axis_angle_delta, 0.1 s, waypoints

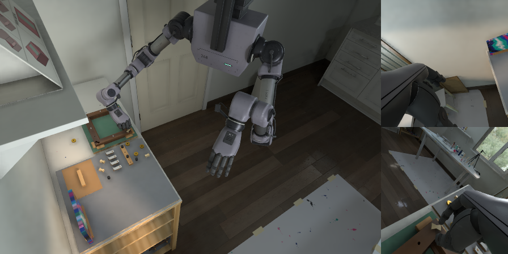R 327 -410 71, 1 5 -100, 13 99 5, 7, tips 15 31 124, 22 63 126, 5 43 74, -11 40 66, -27 38 59. L 520 209 436, 0 0 -100, -100 0 0, 96, tips 15 12 123, 26 -105 124, 5 -106 125, -16 -106 122, -40 -102 103. Base. Camera 1032 306 1142, -63 -26 -73, -46 88 8

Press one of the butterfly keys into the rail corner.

right position: 0.0 -0.2 -0.2; rotation: 0.10 0.75 0.65 0.1; gripper: 0.8; thumb: 0.1 0.0 0.0; index: 0.0 0.0 0.0; middle: 0.0 0.0 -0.1; ring: 0.0 0.0 0.0; little: 0.0 0.0 -0.1
left position: 0.0 0.0 0.0
base: 0.0 0.0 0.0
